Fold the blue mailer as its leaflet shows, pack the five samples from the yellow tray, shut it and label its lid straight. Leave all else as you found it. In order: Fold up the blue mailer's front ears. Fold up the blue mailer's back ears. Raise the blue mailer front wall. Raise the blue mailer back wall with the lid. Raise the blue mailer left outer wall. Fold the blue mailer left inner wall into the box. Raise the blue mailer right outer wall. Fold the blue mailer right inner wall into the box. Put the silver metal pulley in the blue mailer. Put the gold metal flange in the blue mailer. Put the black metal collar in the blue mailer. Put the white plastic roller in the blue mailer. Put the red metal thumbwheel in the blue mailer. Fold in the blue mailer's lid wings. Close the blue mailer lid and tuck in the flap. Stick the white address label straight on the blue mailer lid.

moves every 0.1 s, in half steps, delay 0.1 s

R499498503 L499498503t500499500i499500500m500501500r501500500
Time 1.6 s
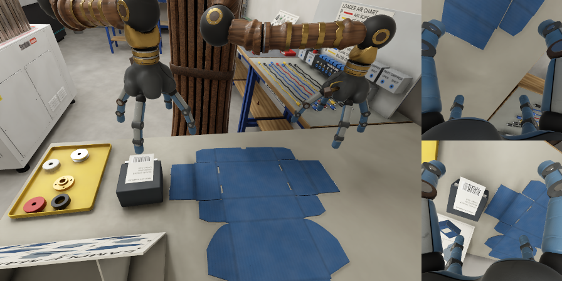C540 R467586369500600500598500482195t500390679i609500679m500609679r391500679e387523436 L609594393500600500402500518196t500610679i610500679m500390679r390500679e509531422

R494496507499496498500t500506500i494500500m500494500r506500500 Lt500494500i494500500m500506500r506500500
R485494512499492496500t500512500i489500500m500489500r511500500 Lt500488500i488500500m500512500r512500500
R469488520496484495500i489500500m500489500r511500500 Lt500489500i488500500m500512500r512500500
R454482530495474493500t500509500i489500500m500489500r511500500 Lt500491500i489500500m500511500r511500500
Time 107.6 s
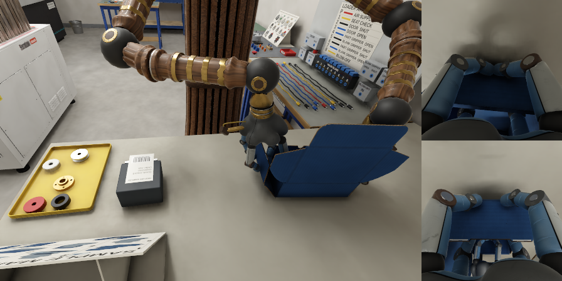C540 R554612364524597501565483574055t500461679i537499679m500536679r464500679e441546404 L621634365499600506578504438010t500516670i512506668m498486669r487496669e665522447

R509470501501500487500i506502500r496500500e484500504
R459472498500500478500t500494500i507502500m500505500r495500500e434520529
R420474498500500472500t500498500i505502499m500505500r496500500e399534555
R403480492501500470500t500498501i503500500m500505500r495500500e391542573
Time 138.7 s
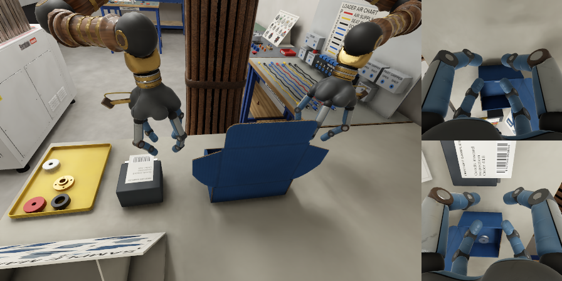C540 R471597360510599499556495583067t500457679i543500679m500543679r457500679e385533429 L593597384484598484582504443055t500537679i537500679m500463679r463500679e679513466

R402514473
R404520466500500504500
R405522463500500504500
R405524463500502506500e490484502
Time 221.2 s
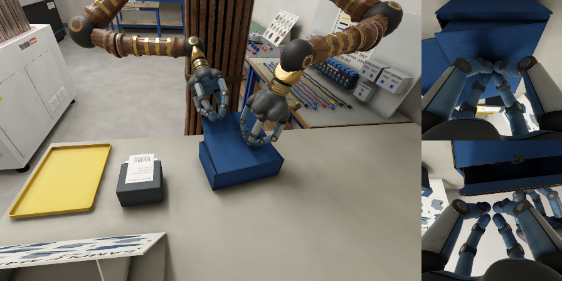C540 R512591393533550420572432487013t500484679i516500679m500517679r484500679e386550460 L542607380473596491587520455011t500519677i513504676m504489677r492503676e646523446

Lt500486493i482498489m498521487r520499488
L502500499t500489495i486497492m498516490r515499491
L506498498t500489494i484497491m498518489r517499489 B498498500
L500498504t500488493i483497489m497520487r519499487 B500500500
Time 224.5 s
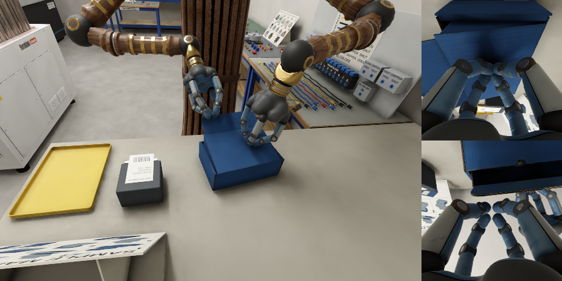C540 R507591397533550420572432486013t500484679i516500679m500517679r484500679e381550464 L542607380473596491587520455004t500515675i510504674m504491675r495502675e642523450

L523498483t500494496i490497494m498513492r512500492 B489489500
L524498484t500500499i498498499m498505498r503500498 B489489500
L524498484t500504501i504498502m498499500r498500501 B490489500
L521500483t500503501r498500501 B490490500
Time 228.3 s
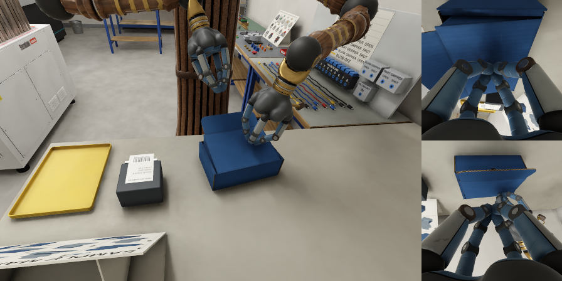C540 R513572406537582456582449474001t500490680i512500681m500511681r488500680e383523439 L542604379472596496586524455007t500517677i511503676m503490677r493502677e631519458

R535472478523500509500m499492495r507501496 L502482493507500502500
R538470477523500509500 L503478486510500503500t500491495i488499493m499515491r513500491
R522484490512500504500t500505497 L506480483510502503500t500483490i477499485m499526482r524500483
Ri493501496m500492496r507500496 L505482490507502502500t500481488i474499481m499529478r528500479
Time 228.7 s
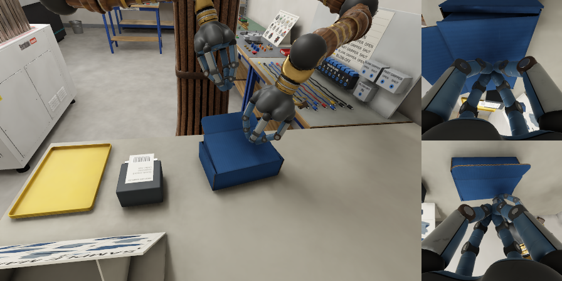C540 R518568402533588467584457468001t500490680i511501681m499511680r488500680e392517431 L543601377470596501586527457009t500518677i512503676m502489677r493502676e629518456

Lt500489493i484498489m500520486r519500487
Lt500496497i493499495m500511493r510500494
Lt500502501i501499501m500501499r501501500
Lt500504501i504499502m500498500r498501501
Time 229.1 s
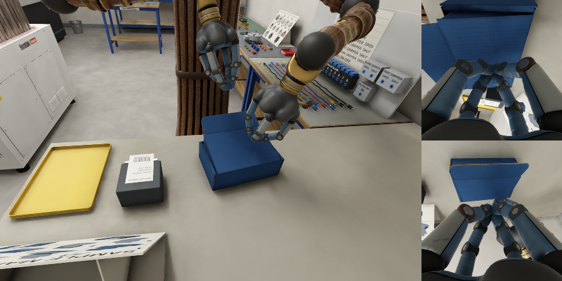C540 R518568402533589468584457468002t500490680i512501680m500511681r488500680e392516431 L543599375470595504585529457005t500516676i510504674m503491676r494503675e628517455

Rt500504497 L500500500
Ri493502496r506500497 Lr499501500
Rm499493496 Lt500497499i497499499m500505498r503500498
Ri494501496 Lt500488494i484499491m500517490r515500490
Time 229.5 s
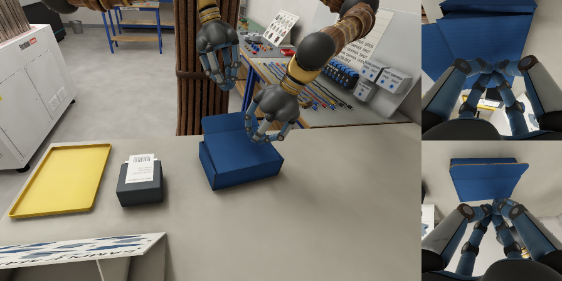C540 R519568402533589468584457468002t500490679i511501680m500511681r488500680e392516431 L543599375470595504585529457012t500520677i514503676m503488677r492503676e628517455

Lt500481489i474499482m500527481r525500480
R500502504 L499498498r524500481
R500514511 L501498485t500491494i486498490m501516489r515500489
R499530520497500499500m500493496 L502498467t500497498i495498497m501507496r506500496
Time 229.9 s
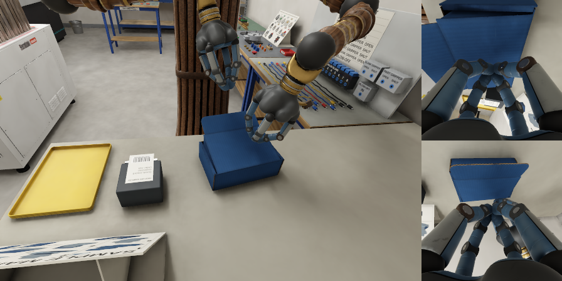C540 R519568402533589468584457468002t500490679i512501680m499511680r488500680e392517431 L543599375470595504585529457004t500516675i510504674m503492675r494503674e628517455

R497552531e492534518 L506498442t500504501i503499501m501498501r497499501e457492465
R496568540497500499500e492542524 L507502427t500504502i504499502m502497502r496499502e442490454
R497576542497500499500e494550528 L502512420t500503501m502498501e427496455
R500576534497500499500m500494496r505500496e497546527 L500526425t500499500i499499500m501502499r501499500e419506456
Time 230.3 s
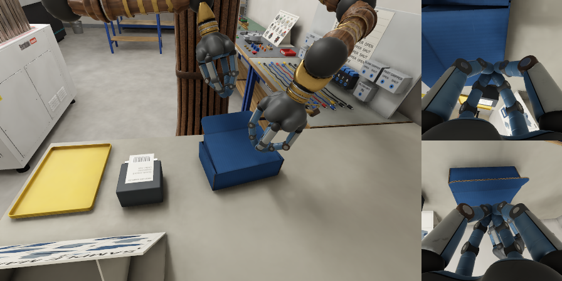C540 R518579408533588467584456468002t500490679i512501680m500511680r488500680e391524434 L545599363470595505585529457011t500519677i513504676m503489677r492503676e620515448

R506568515500500500500t500504497 L496544439t500490494i486499491m501515490r515499491e417514463
R508558499i494501497 L491554459t500481489i475499482m501525481r526499481e424522473
R506548493497500499500 L485556482t500482489i475499482m501526480r526499480e443526485
R502544499488500496500i495500497 L486548503t500488493i482498488m500519486r519499486e466524496
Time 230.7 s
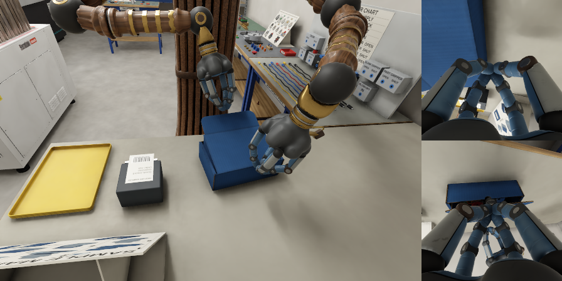C540 R519594411534588466584456469002t500490679i512501680m499511679r488500679e392532438 L544608349469595505585530457005t500516675i510505674m505491675r495502674e604518441

R498542507473500491500 L489534521t500495497i491499494m499510493r510500493e491522505
R496540512463500488500t500498500i501500499m500500499r498500500 L490516525t500501500i499499500m499501499r502501499e503514507
R496536512458500486500t500502500m500497499r503500500 L496504517t500505502i505500502m499496502r496501502
R497534510456500485500
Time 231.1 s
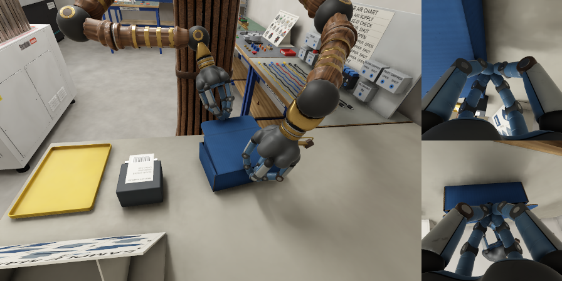C540 R519604411539579452581446477003t500489679i512501679m500511679r487500679e389542447 L541616351470595504585529457006t500516675i511505674m505490675r494502674e603522442

R498536507456500485500i501500500m500495500
R499536503458500486500t500504500m500495499r506499499 Lt500497499i500499500m499505498r505500498
R501524502470500490500t500508495i488499493m500487492r513499492 Lt500488494i487498492m498518489r517499489
R501508502485500495500t500517489i474500484m500474482r526499483 Lt500480488i477498484m498529480r528499480
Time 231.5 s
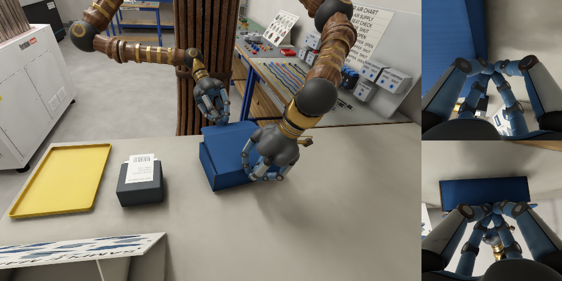C540 R519611412546555431574433496002t500489680i515501680m500511681r487500680e384556464 L541616351470595504585529457012t500520677i511505674m504488676r492502676e603521442

Rt500525482i465500475m500465472r536500472 Lt500485492i482498488m498522485r522499485
Rt500524484m500466474r535500474 Lt500493496i491498495m498513492r513499492
Ri467500477m500467475 Lt500500499i500498500m498504498r504500498
R502500499 Lt500504502i506498504m499497502r497500502
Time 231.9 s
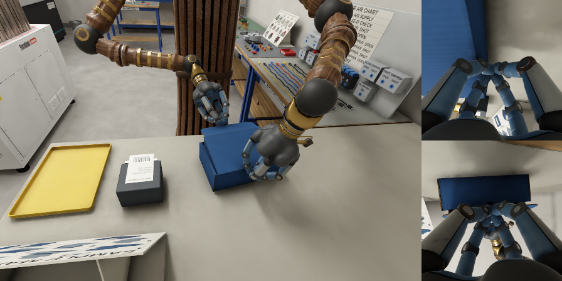C540 R519611412547549427573431501000t500492678i511500678m500508678r489501679e384558468 L541616351470595504585529457006t500516676i510505673m504491675r495502675e603522442

Lt500503501i506498503m499498501
hold
Lt500498499i501497500m499504498r503500498
Lt500488494i489497493m499516489r516500489
Lt500480489i478497485m499527480r526500480
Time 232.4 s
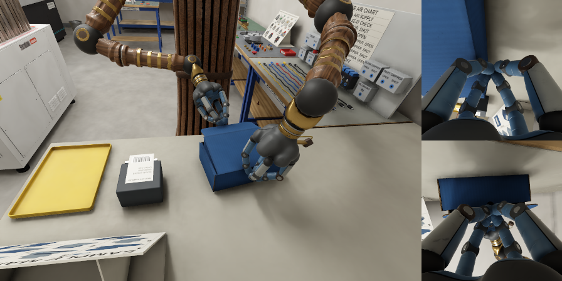C540 R519612412547549427573431501000t500492678i511500678m500508679r489501679e384558468 L541616351470595504585529457011t500519677i511505674m504489677r492503676e602521442

Lt500483490i480497486m499524482r524499482
Lt500491495i489497493m499515490r515500490
Lt500497498i498497499m499506496r506500496
Lt500504502i506498504m500497502r497501502
Li506498503
Lt500502501i506498503r498501501
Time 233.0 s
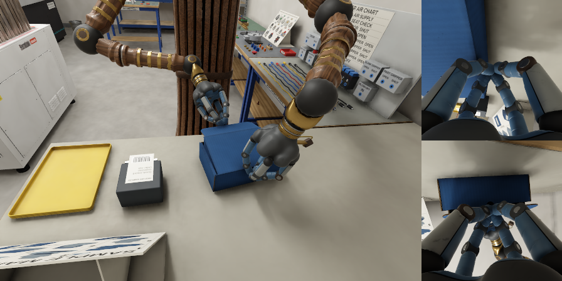C540 R519612412547549427573431501000t500492678i511500678m500508679r489501679e384558468 L541616351470595504585529457008t500517676i510505674m504490676r493502675e602522442

Lt500498499i502498501m500504498r503501498
Lt500488493i490497493m500516489r516500489
Lt500481488i479497485m500526480r527499480
Lt500483489i481497486m500524482r524499482
Lt500491494i490498493m500514490r515499490
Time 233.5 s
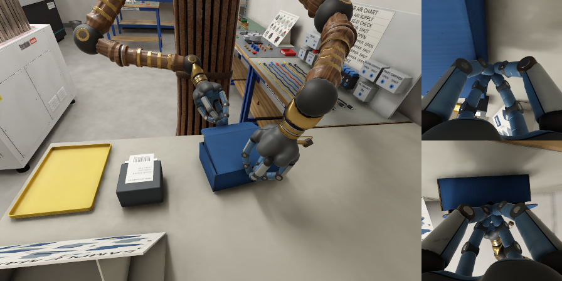C540 R519612412547549427573431501000t500492678i511500678m500508679r489501679e384558468 L541616351470595504585529457005t500516675i509505673m504491674r495502674e602522442

Lt500497499i498498499m499505497r506499497
Lt500504502i507498504m499496502r497499502
Li507499504r497500502
Lr498500501
Lt500498499i502499501m499503498r503500498
Lt500489494i490499494m499517490r516499490
Lt500481488i480499485m498528481r527499480
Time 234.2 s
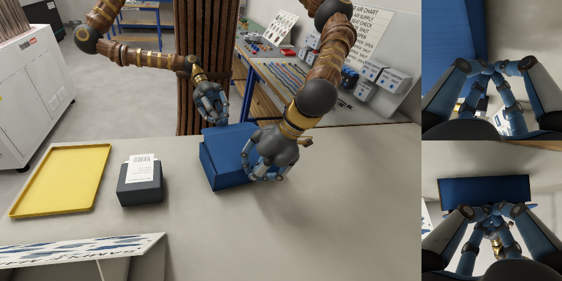C540 R519612412547549427573431501000t500492678i511500678m500508679r489501679e384558468 L541616351470595504585529456013t500520677i511505674m504487676r492502676e602521442

Lt500484490i482499487m498525483r524499482
L499500503t500491495i490498494m498515491r515499490
R502500499497500499500 Lt500498498i499498499m499506497r506499496
R502502499490500497500 Lt500504501i507498504m499497502r497500501
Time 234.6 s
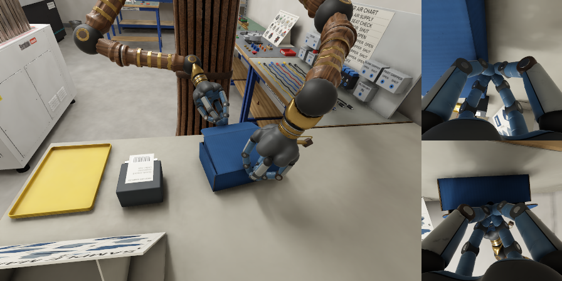C540 R519612412547549427573431501000t500492678i511500678m500508679r489501679e384558468 L541616351470595504585529457005t500516675i509505672m504492674r495502675e602522442

R502502499481500494500 Li508497504m499497502
R502498499473500491500e503524531 Lt500502501r498500501
R502492499473500491500 Lt500499500i505497503m499501499r501500500
R503480497483500494500 Lt500490495i492497495m499514491r514499492
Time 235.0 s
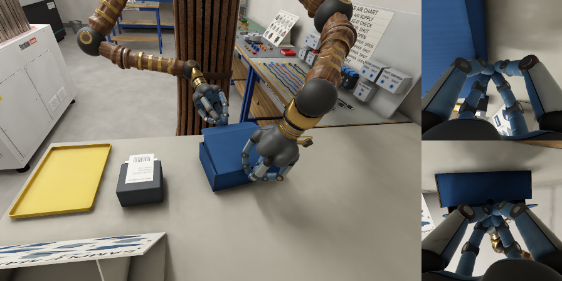C540 R519611412549538421570429510000t500492678i511500678m500508679r489501679e384562473 L541616351470595504585529457013t500520677i511505673m503488677r492503676e602522442

R503470492492500497500 Lt500482490i481497487m499526482r525499482
R505466490500500500500 Lt500481489i479497485m499527481r526499480
R504466488504500500500t500520487i471500480m500470479r531499478 Lt500489494i488497493m498517489r517499488
R505464485507500502500t500516490i476500485m500475484r526499483 Lt500496498i496496498m499508495r508499495
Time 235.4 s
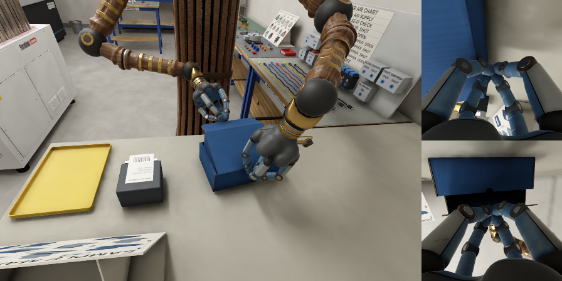C540 R520606410550531419568428515000t500492678i511500678m500508679r489501679e383562474 L541616351470595504585529456005t500516675i509505672m504492675r495503675e602522442

R505466485510500505500t500513493i481500489m500481488r521499488 Lt500502501i505496503m499499500r500500501
R507466485513500506500t500509495i487500493m500486492r515499492 Lt500503501i507496504m499497501r498500501
R508470482512500504500t500507497i490500495m500489494r512500494 Lr498500501
R507478480510500503500t500508496i488500494m500488493r514500493
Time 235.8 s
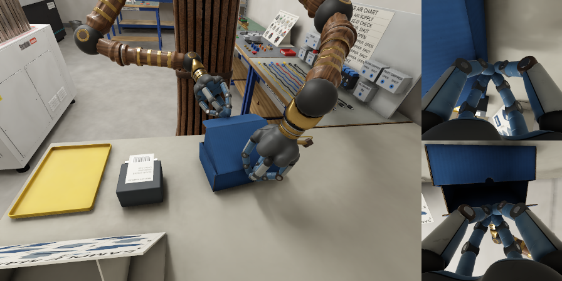C540 R521599408549538422570429510000t500492679i512500679m500509679r489500680e383559468 L541616351470595504585529456011t500519677i510505673m504489676r493502676e602522442

R507490480t500509495i487500493m500486492r515500492 Lt500495497i498496499m500508495r507500495
R507506480493500498500t500510494i485500492m500485491r517499491 Lt500487492i487497491m499521487r520500486
R506522483485500495500t500511494i484500491m500483490r518499490 Lt500481488i480497485m499528480r527499479
R505532485480500493500t500512493i483500490m500482489r519499488 Lt500489494i488497492m499518489r518499488
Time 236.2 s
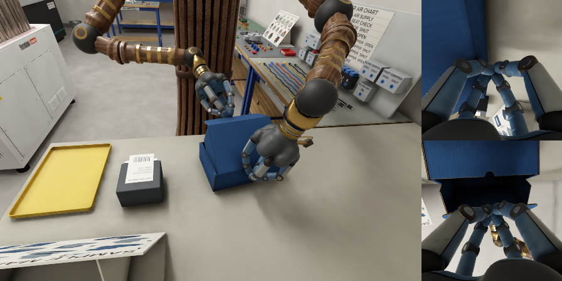C540 R522597403549540422570429508000t500491679i512500679m500510680r488501680e385557465 L541616351470595504585529456008t500517676i509505673m503490675r493503675e602522442

R505532485480500493500t500513492i482500489m500481488r520499487 Lt500496498i497497499m499508496r509499495
R506530483t500514492i481500489m500480488r521499487 Lt500502502i506496504m499499501r500500501
R507528478m500481488 Lt500503502i508496505m499498502r498500502
R510524475505500502500t500508494i488500493m500489492r513499492 Li507496504m499498501
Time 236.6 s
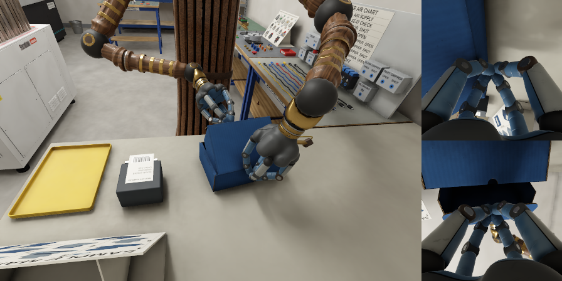C540 R523603400550528418567428517000t500490680i512500679m500509679r488501680e387564472 L541616351470595504585529456008t500518676i509505673m504491676r493503676e602522442

R510520470515500505500t500498498i499501497m500501497r502499497 Lt500501500
R510514464524500508500t500495498i504501499m499507499r495499499 Lt500495497i499496499m500508495r508500495
R509508469528500511500i504501500 Lt500486492i488496491m500520486r519500486
R503502492525500510500m499505501r495499501 Lt500480488i479496484m500528479r528499478
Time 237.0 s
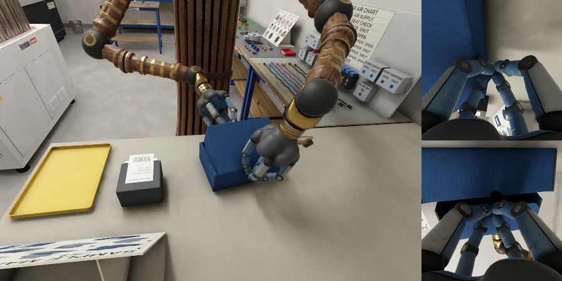C540 R526608394549536421569429510004t500488679i513499678m501511678r488501678e390562466 L541616351470595504585529456011t500519677i510505674m503489677r492503677e602521442

R497498510520500507500r495499502 Lt500486491i485496489m500522484r521499484
R497496510512500504500r495499502 Lt500493496i493497496m499513492r512500492
R500498504r494499503 Lt500500499i502497502m499504498r504501498
Lt500504502i508497505m499497502r497501502
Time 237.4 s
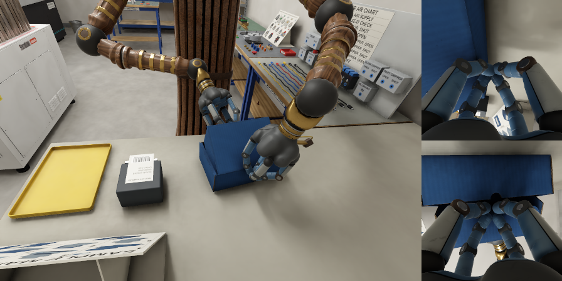C540 R526609394547550427573431500012t500484679i516500679m500516678r486500677e391556459 L541616351470595504585529456005t500516675i509504672m504491675r494502675e603522442

Rr494499503 Li508497504
hold
Rr494499503 Lt500499499i505497502m499502498r502500498
Lt500489494i492497495m499516490r515499490
Rr493499503 Lt500481489i482497487m499526481r526499481
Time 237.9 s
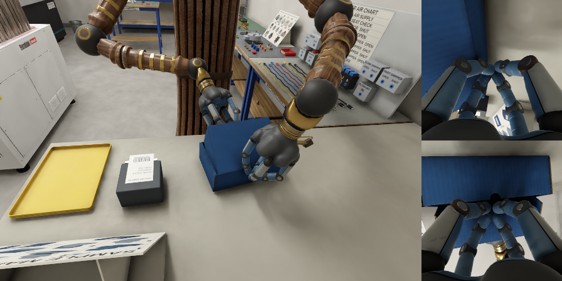C540 R526609394547550428573432500012t500484679i516500679m500516679r485500678e391556459 L541616351470595504585529456012t500520677i510505673m503488677r492503677e602521442

Lt500484491i484497489m499523484r523499484
Rr493499504 Lt500492496i492497496m499514492r514499491
Lt500498499i501497501m500505497r505500497
Lt500503502i508498505m500497502r498500502
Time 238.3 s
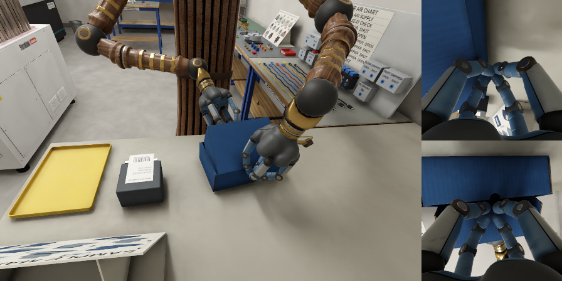C540 R526609394547550428573432500012t500484679i516500679m500516679r484500678e391556459 L541616351470595504585529456005t500516676i509505672m503491675r494503675e603522442

Rr494500503 L499496503t500503501r498500501
L500492500
L502486499t500499499i503498502m500503498r502500498
Rr495500502 L501484497t500489494i489498493m499516490r515500490
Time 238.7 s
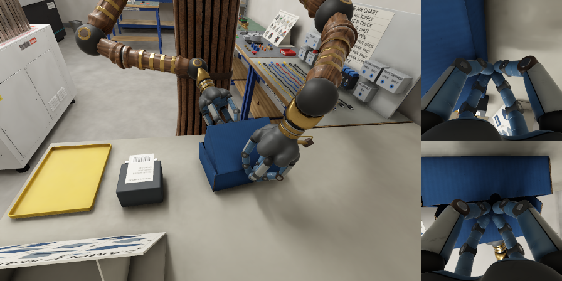C540 R526609394547550428573432500012t500484679i516500679m500516679r483500679e391556459 L541615351470595504585529457012t500520677i513504675m503488677r492503677e602521442

Lt500481489i475498483m499526481r526499481
Rr497500501 Lm499525482
Rr498500501 Lt500490494i486498491m500516489r516500489
Rr499500500 Lt500497499i495498498m500507496r507501496
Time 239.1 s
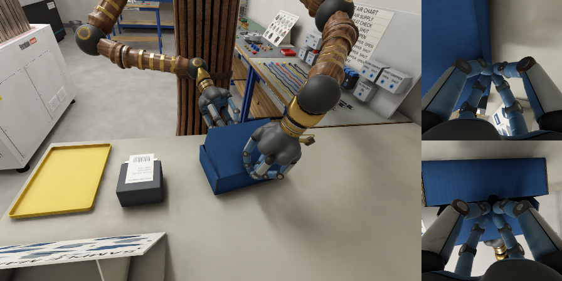C540 R526609394547550428573432500012t500484679i516500679m500516679r480500681e391556459 L541614350470595504585529457004t500515675i510504673m503491675r495502674e603521441

Rr500499500 Lt500504501i504498502m500498501r498501501
Rr501500500 Lt500504502i505499503m500497502r497501502
Rr501500500 Lt500503501
hold
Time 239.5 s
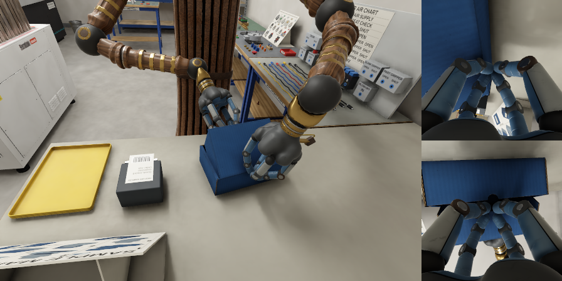C540 R526609394547550427573432500012t500484679i516500679m500516679r481500680e391556459 L541614350470595504585529457010t500519677i512504675m503490676r493503676e603520441

Rr501500499 Lt500492496i492499495m501510494r510500493
Lt500483490i481498487m501521485r522500484
L502494506t500480488i476498482m501526480r526500479
L505484509500498500500t500487492i482498488m501520486r520500486
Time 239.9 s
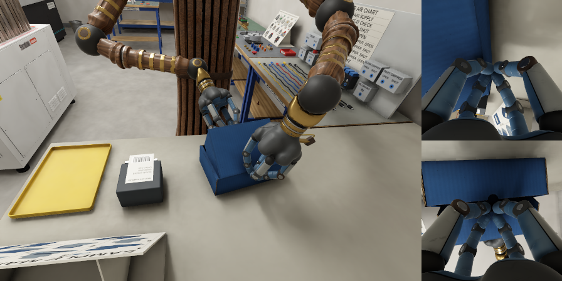C540 R526609394547550427573432500012t500484679i516500679m500516679r484500679e391556459 L541614350470595504585529457006t500517676i511504674m503491675r494503675e603521441

Rr500500501 L505474518500496500500t500494496i491498495m501511493r511500493
L500468528500496500500t500500499i500499500m501502498r502499498
L493462539t500505501i506499503m502496502r496499502e535488513
Rr499500501 L486460548t500504501m502496502e537484514
